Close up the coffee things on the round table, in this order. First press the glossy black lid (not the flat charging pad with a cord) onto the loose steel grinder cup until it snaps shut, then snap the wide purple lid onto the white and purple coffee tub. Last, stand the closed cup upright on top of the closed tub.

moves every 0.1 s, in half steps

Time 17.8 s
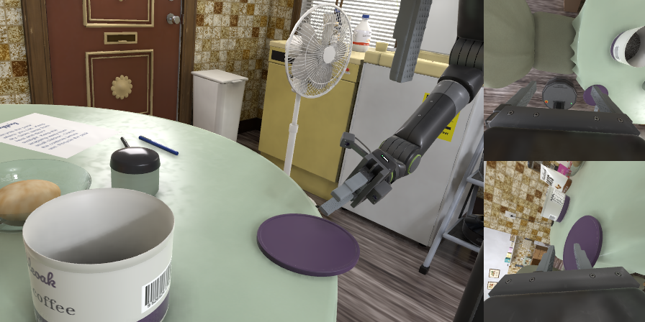C523 R547579405427519434483588544034e629519474 L542510313500600500427500569110e606481338

R537498527464506493500
R538500525464506493497
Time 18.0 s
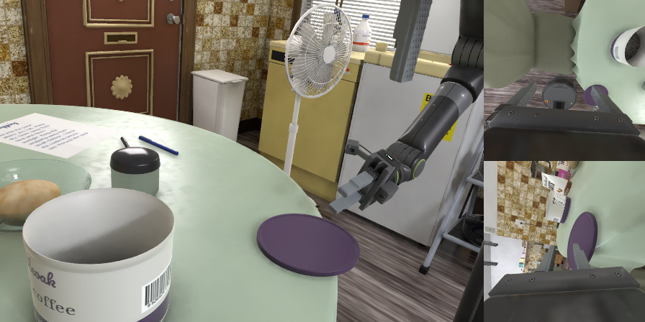C523 R551579408426512434486594532031e630519475 L542510314500600500427500569110e606481338

R538508525467506492500
R534516524467504492500
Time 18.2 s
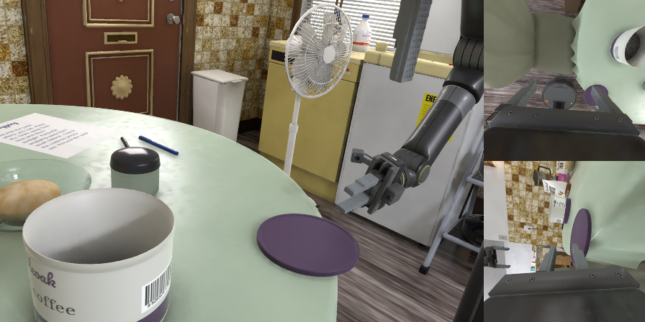C523 R555580410425506434490598520032e631518474 L542510314500600500427500569110e606481338

R522530515467502492500
R512544507468500488500
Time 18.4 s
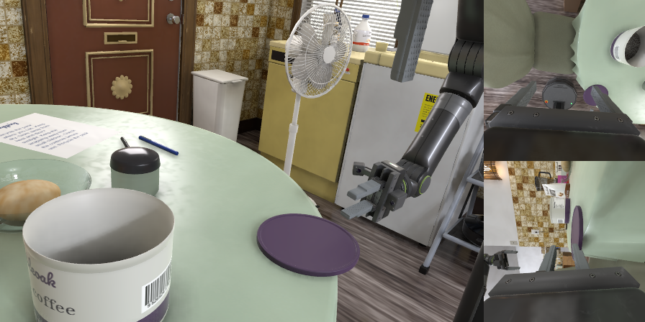C523 R557583412425501434493599510032e628520472 L542510314500600500427500569110e606481338

R504546500479498488500
R499544497493498491500
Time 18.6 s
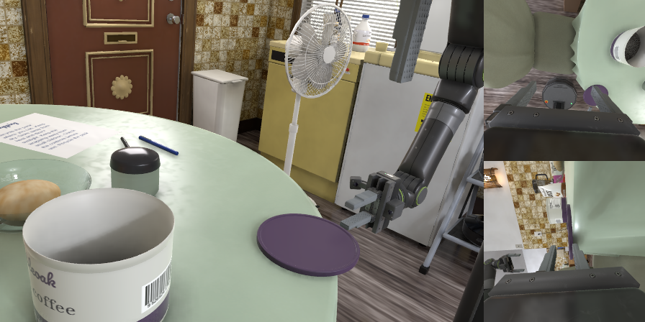C523 R557589412425499434499600500032e622523469 L542510313500600500427500569110e606481338

R499526497
hold
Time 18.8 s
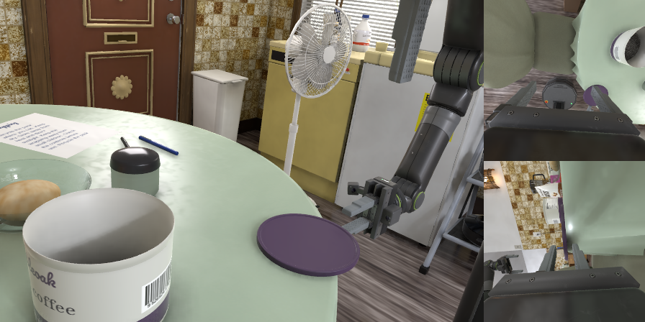C523 R556592411425500433500600500032e619525467 L542510313500600500427500569110e606481338

R504500501
R504500501500498500500
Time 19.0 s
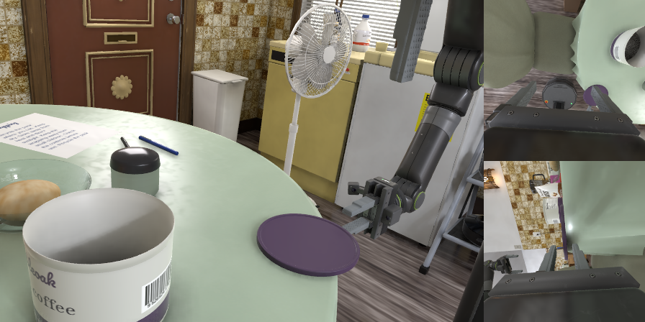C523 R557592412425500433500600500032e619524467 L542510313500600500427500569110e606481338

hold
R501498498500500500500
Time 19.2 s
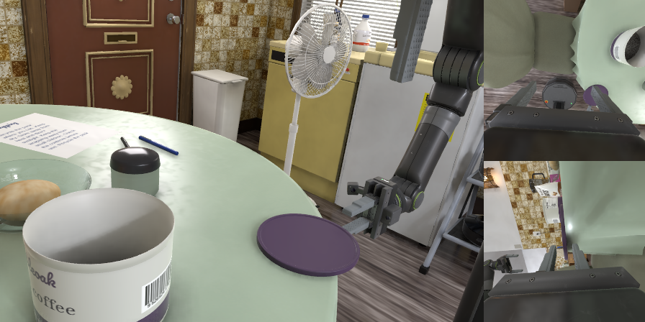C523 R557592412426500433500600500032e619525467 L542510314500600500427500569110e606481338

hold
R501500498
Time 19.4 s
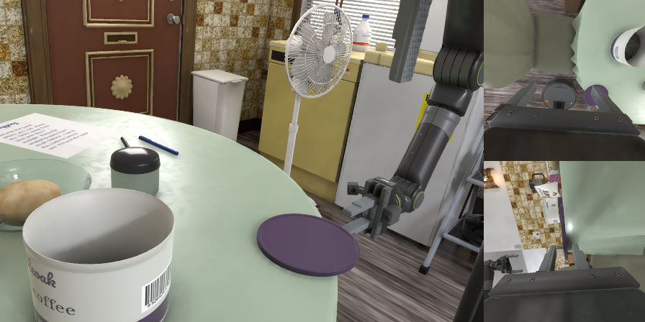C523 R556592411426500433500600500032e619525467 L542510313500600500427500569110e606481338

R492500493
R484498485
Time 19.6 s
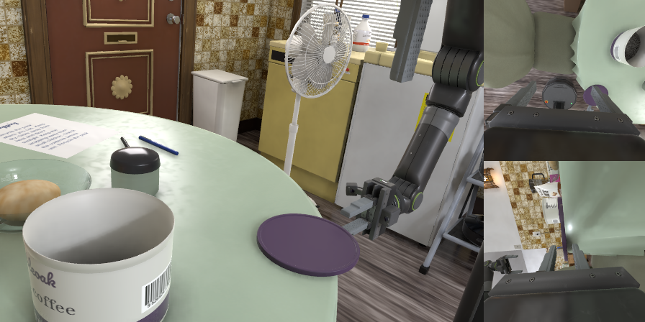C523 R555592410426500433500600500032e618525467 L542510314500600500427500569110e606481338

R484498485
R489498489
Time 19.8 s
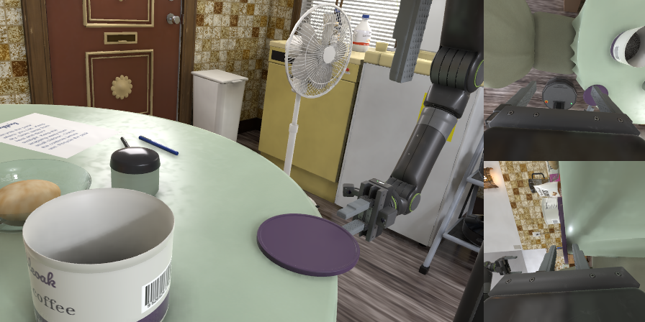C523 R553592409426500433500600500032e617525466 L542510313500600500427500569110e606481338

R496498494
R498498495
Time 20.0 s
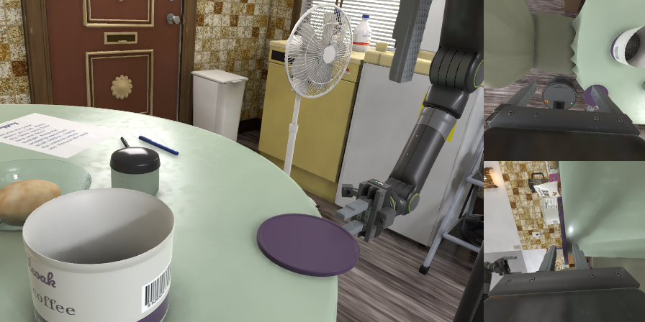C523 R553592408426500433500600500032e616525466 L542510313500600500427500569110e606481338

hold
hold
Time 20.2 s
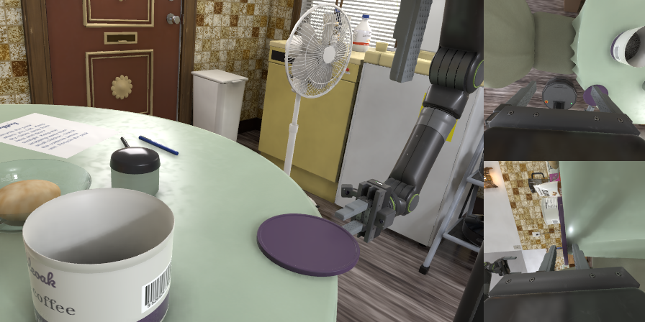C523 R552592408426500433500600500032e616526465 L542510313500600500427500569110e606481338

R502500501500500500469
hold
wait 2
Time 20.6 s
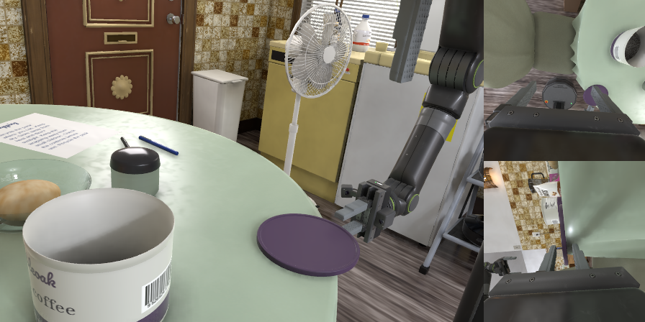C523 R552592408426500433500600500032e616526465 L542510313500600500427500569110e606481338

hold
hold
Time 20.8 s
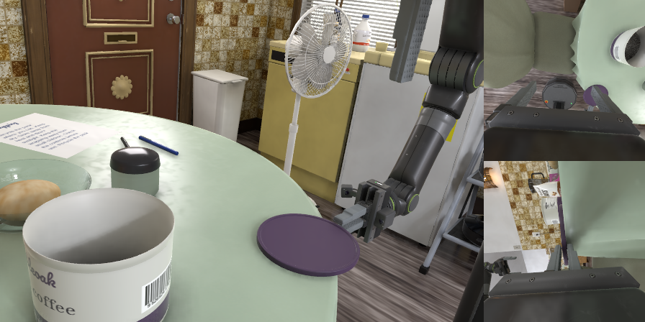C523 R552592408426500433500600500009e616526465 L542510313500600500427500569110e606481338

hold
hold
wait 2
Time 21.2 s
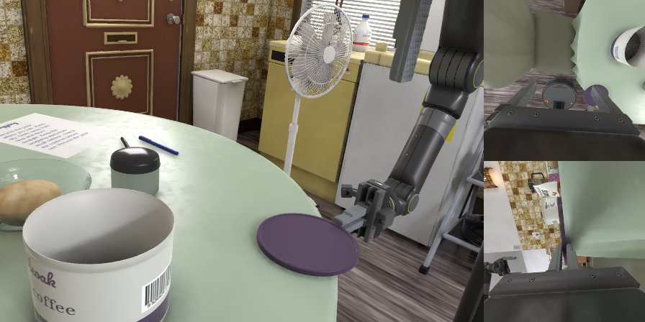C523 R552592408426500433500600500009e616526465 L542510313500600500427500569110e606481338

R503476499
R501454498
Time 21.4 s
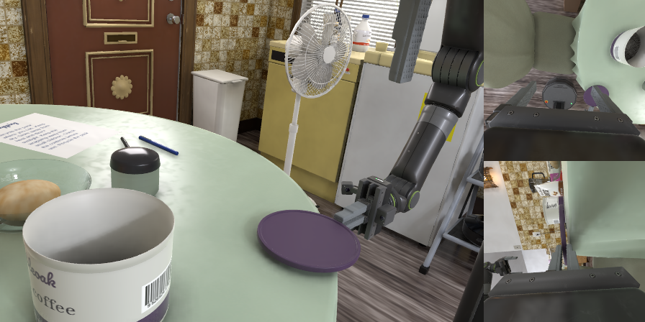C523 R552589408426500433500600500009e618525467 L542510313500600500427500569110e606481338

R490436494499502502500
R475424486
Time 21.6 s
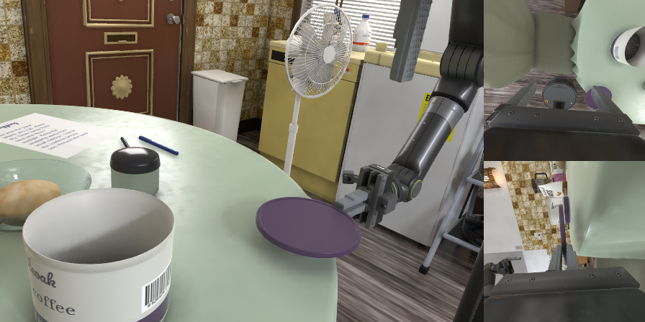C523 R551583407425500433500600500009e623523470 L542510314500600500427500569110e606481338

R454428474497504501500
R438436466497506503500
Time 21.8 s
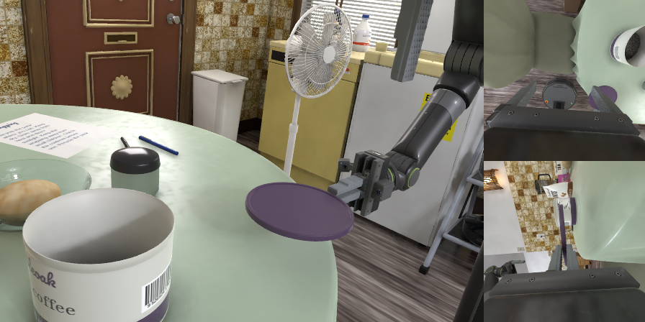C523 R546575404425499434500600499009e625521472 L542510314500600500427500569110e606481338

R431442461499506504500
R430444460499506504500
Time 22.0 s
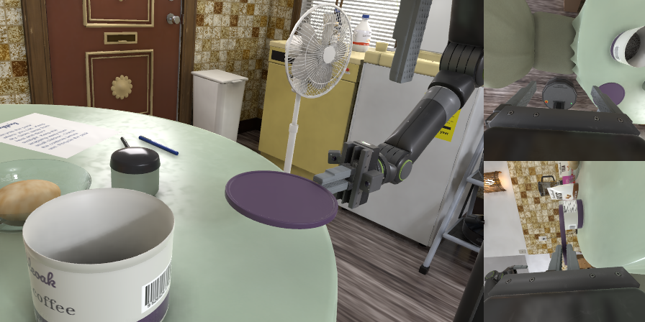C523 R536567399423498436498600499009e623522471 L542510313500600500427500569110e606481338

R428448459497506503500
R428454458497506503500
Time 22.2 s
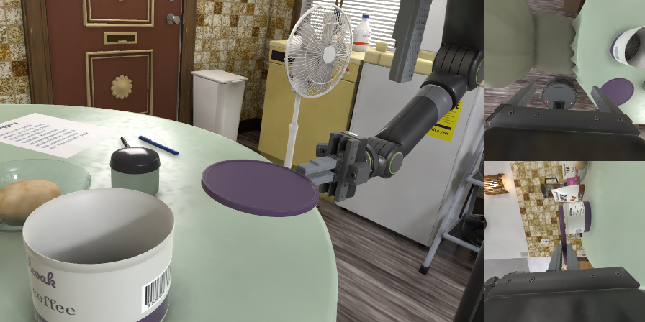C523 R527562394422496438497600497009e619524469 L542510313500600500427500569110e606481338

R428464453
R424470447499504502500
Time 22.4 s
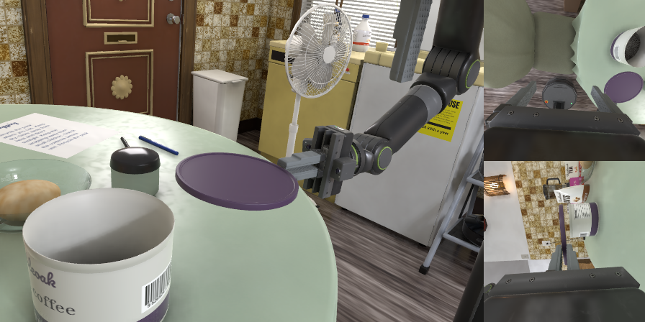C523 R519558389421495439496600497009e613526466 L542510314500600500427500569110e606481338

R423482445
R425492445
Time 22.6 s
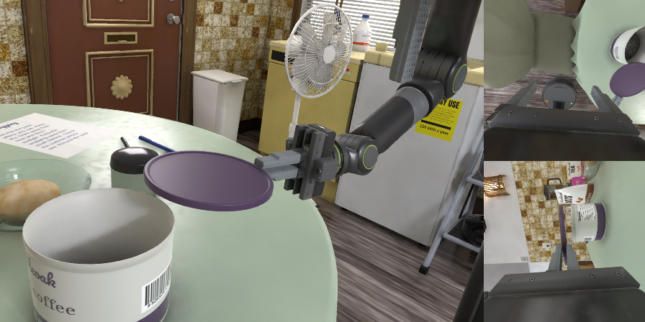C523 R512557384420495440496600497009e604528462 L542510313500600500427500569110e606481338

R425498444
R425500444
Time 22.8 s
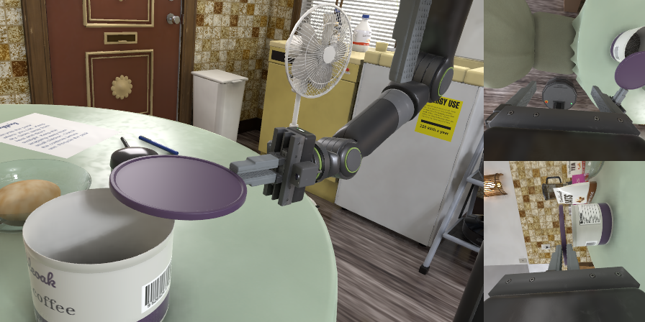C523 R501557376420494440495600497009e595529457 L542510313500600500427500569110e606482338

R431500446
R438500450
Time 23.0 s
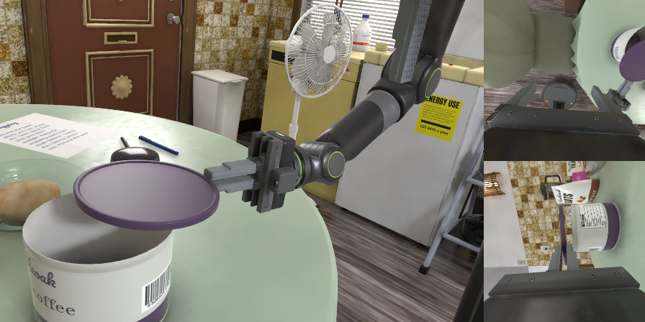C523 R493557370420494440495600497009e587529451 L542510313500600500427500569110e606482338

R449502459
R462500470
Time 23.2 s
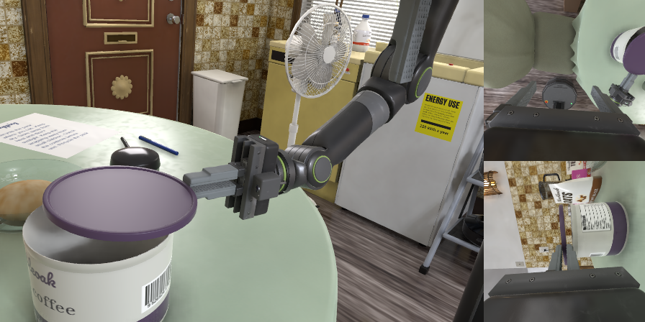C523 R487558366420495440496600497009e580528446 L542510313500600500427500569110e606482339

R480498484
hold
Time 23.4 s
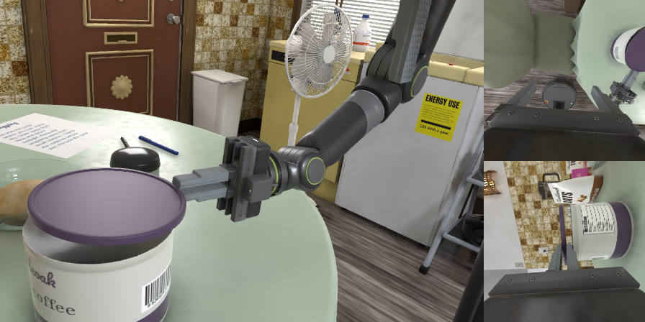C523 R485558364420495440496600497009e577527443 L542510313500600500427500569110e606482339

hold
hold
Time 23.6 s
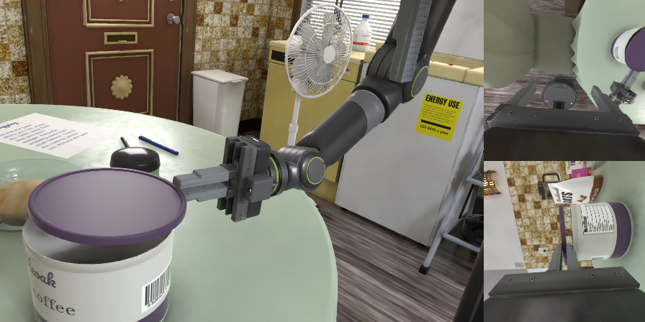C523 R485558365420495440496600497009e577527443 L542510313500600500427500569110e606482339

hold
hold
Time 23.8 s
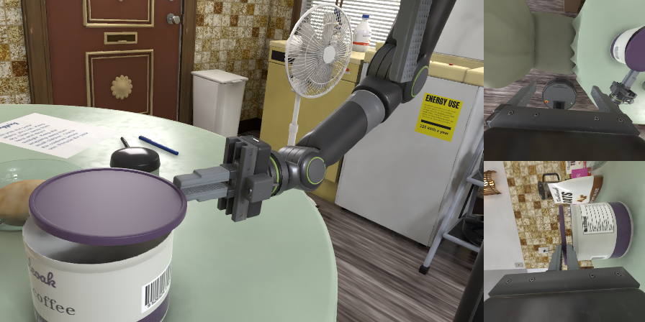C523 R485558365420495440496600497009e577527443 L542510314500600500427500569110e606482339

R500506500
R498514499
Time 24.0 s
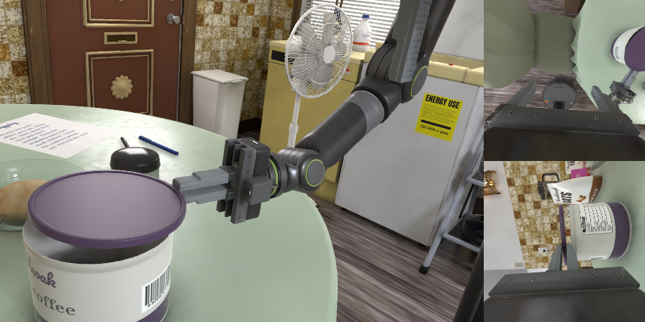C523 R485559365420495440496600497009e576527443 L542510313500600500427500569110e606482339

R499514497
R499512497
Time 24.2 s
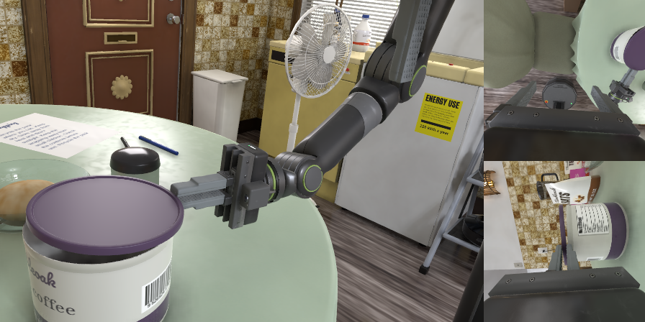C523 R485561364420495440496600497009e575527441 L542510313500600500427500569110e606482339

R497508497
R495502496
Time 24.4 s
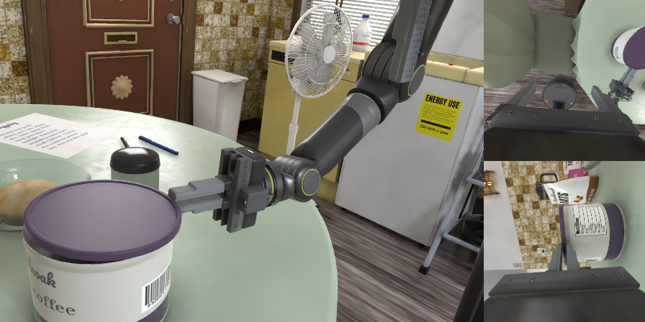C523 R484562364420495440496600497009e574526440 L542510313500600500427500569110e606482339

R496498494
R498498495501500498500
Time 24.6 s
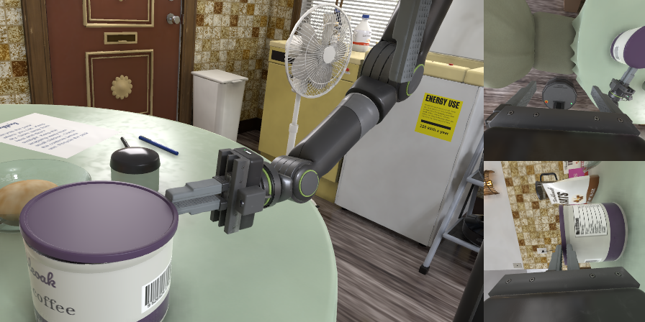C523 R483562363420495440496600497009e573526439 L542510313500600500427500569110e606482339

R499496497503500497500
R501496498504500495500
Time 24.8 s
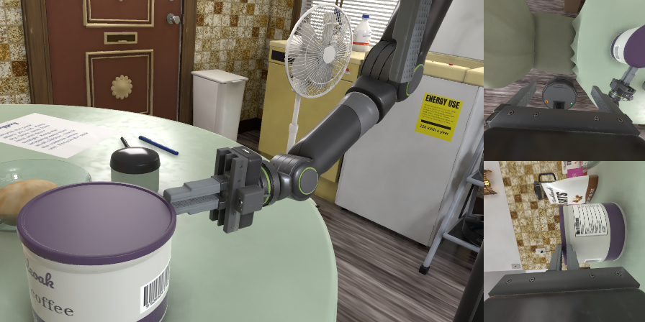C523 R483562363420497440498600499009e573526439 L542510313500600500427500569110e606482339

R502498501504500495500
R502498501503500497514
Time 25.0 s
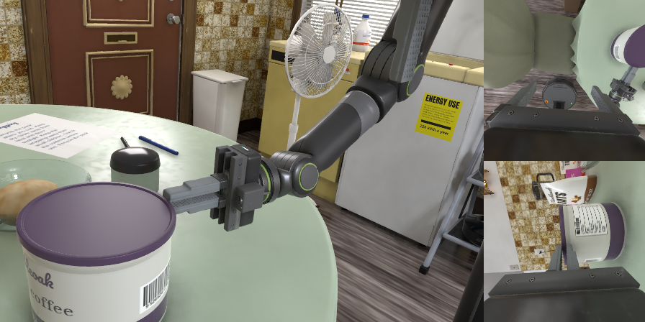C523 R483562363420499440499600500009e573526440 L542510313500600500427500569110e606482339

hold
hold
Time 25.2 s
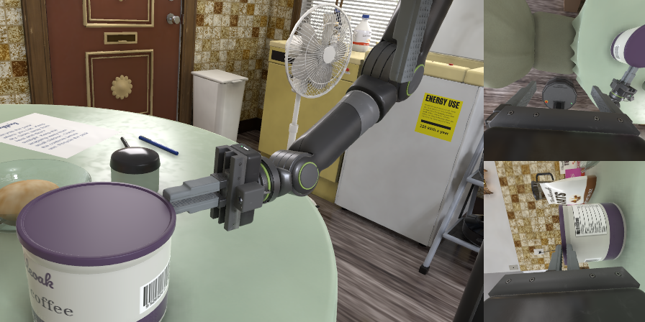C523 R483562363420499440500600500009e573526440 L542510313500600500427500569110e606482339

hold
hold
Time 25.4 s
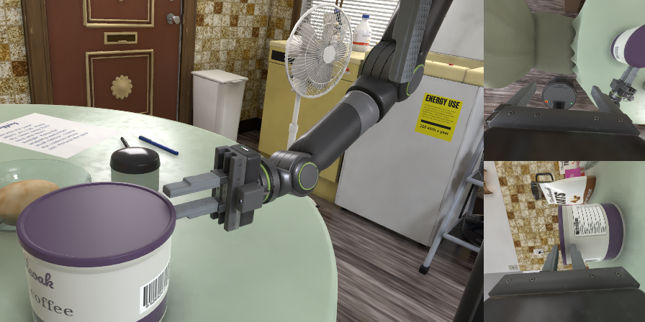C523 R483562363420500440500600500023e573526440 L542510313500600500427500569110e606482339

hold
hold
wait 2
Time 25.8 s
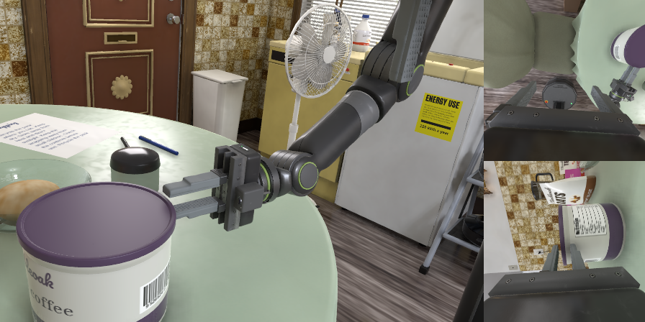C523 R483562363420500440500600500023e573526440 L542510313500600500427500569110e606482339

R512496507
R519492512500500500490
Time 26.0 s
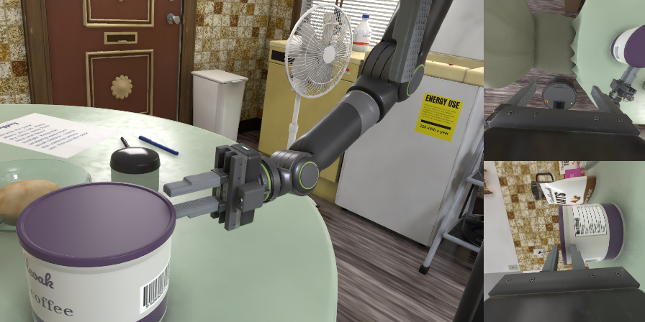C523 R483562363420500440500600500023e574527441 L542510313500600500427500569110e606482339

R516476508502498505500
R509460504508494512486
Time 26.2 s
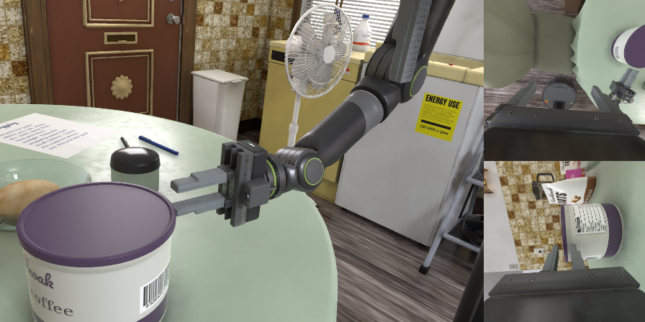C523 R485560364420499439498600501023e576527443 L542510313500600500427500569110e606482339

R504460500516492515500
R503472499525490514495
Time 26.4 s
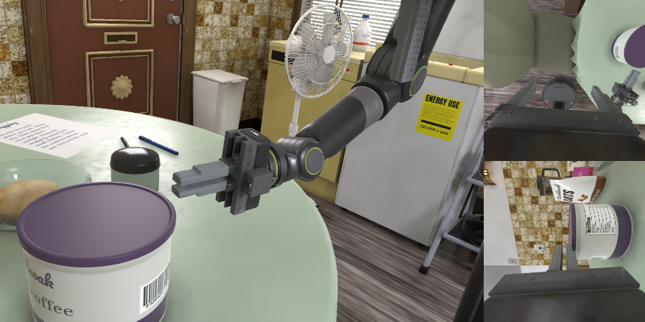C523 R485556364422499437493600507007e577527446 L542510314500600500427500569110e606482339

R501476496527490514500
R500478496527490514495
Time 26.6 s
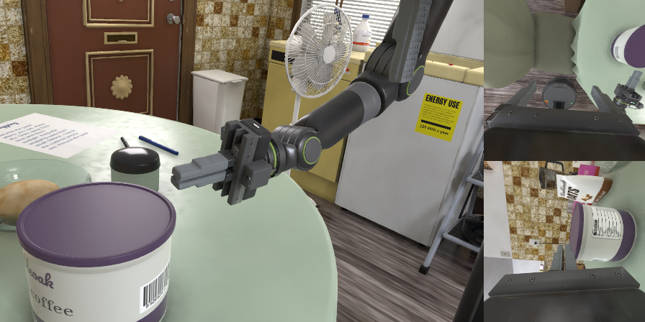C523 R485553364425502434487598517003e577527448 L542510314500600500427500569110e606482339

R495482492529492513500
R492486488529492513500
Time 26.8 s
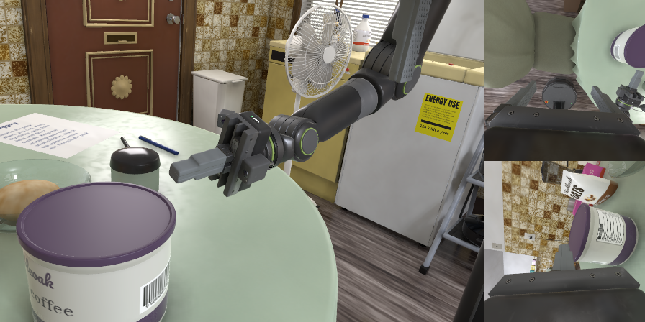C523 R484552363427506432482594527000e576527449 L542510314500600500427500569110e606482339

R490488488529492513500
R488492487530494511500
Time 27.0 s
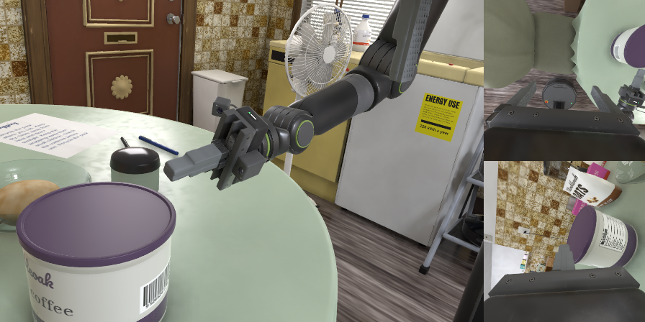C523 R483551362428509431477591535000e574527449 L542510313500600500427500569110e606482339

R490496488527494508500
R490496488525496507500
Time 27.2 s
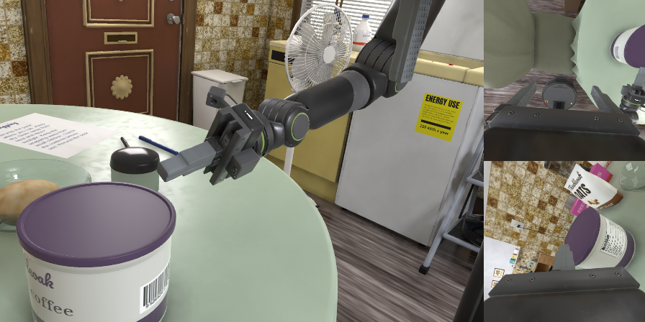C523 R481551360430515430472584546000e571526449 L542510313500600500427500569110e606482339

R490496488527496508500
R488498487531496510500
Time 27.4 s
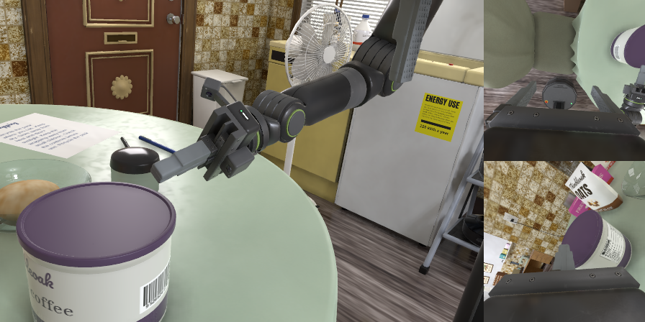C523 R480551359431520431469578554000e570526448 L542510313500600500427500569110e606482339

R484498485532494510500
R483500487533494508500
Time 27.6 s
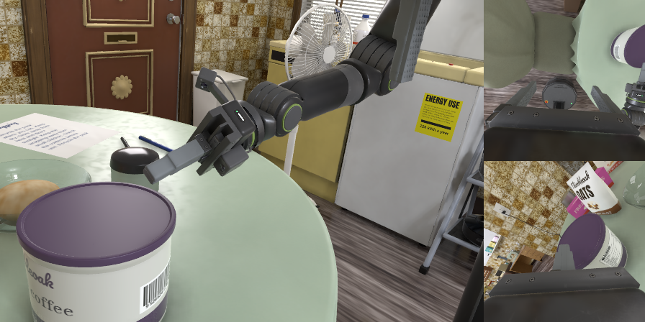C523 R477551357431526432464569563000e567525446 L542510313500600500427500569110e606482339

R483500487533496508500
R485500488533496508500
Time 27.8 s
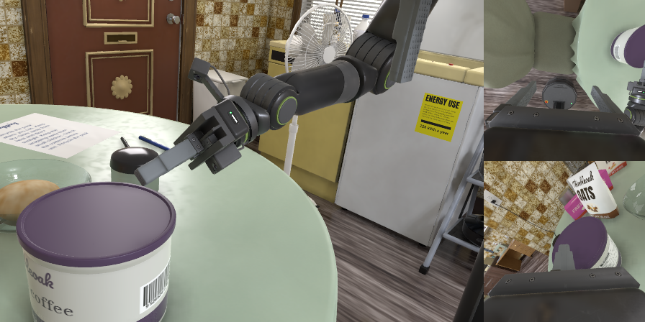C523 R476551356432531434462562568000e565524444 L542510313500600500427500569110e606482339

R485500488533496508500
R483500487534496507500
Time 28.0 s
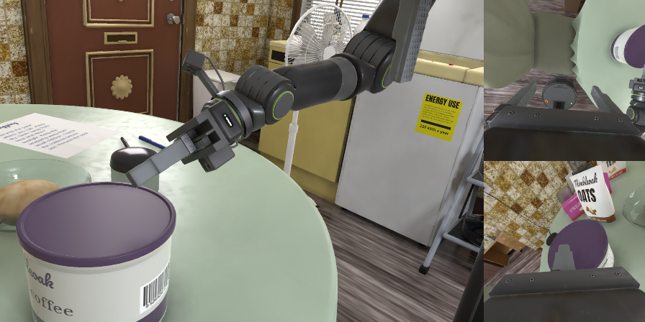C523 R474551355432537437459552575000e563523441 L542510313500600500427500569110e606482339

R483500487535496505500
R483500487535496505500
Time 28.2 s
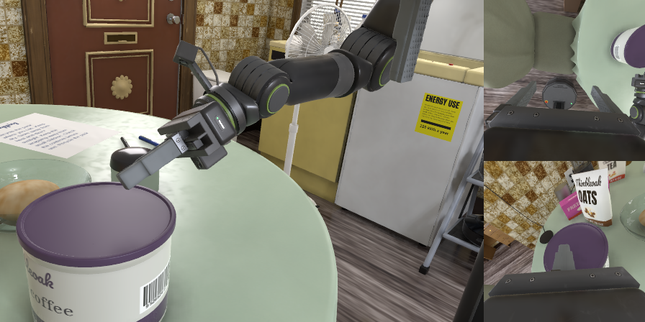C523 R471552353432545443456537582000e560521437 L542510313500600500427500569110e606482339

R485500488533496504500
R485500490533496502500
